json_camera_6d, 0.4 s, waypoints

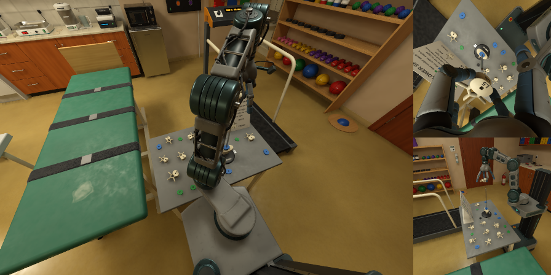R 135 -178 601, 0 62 78, -93 29 -22, 46, tips 0 -32 157, 97 0 156, 0 33 157, -97 0 156. Base. Head -22 52. Camera 858, 0 -62 -78
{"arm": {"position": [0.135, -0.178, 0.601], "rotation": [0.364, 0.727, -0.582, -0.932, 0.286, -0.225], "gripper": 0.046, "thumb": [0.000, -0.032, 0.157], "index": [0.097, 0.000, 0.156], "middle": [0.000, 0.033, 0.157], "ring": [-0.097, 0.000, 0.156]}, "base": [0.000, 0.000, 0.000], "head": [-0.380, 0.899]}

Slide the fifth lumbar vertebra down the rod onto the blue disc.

{"arm": {"position": [0.134, -0.175, 0.606], "rotation": [0.364, 0.729, -0.579, -0.931, 0.284, -0.228], "gripper": 0.031, "thumb": [0.000, -0.021, 0.153], "index": [0.098, 0.000, 0.156], "middle": [0.000, 0.014, 0.150], "ring": [-0.097, 0.000, 0.156]}, "base": [0.000, 0.000, 0.000], "head": [-0.379, 0.899]}
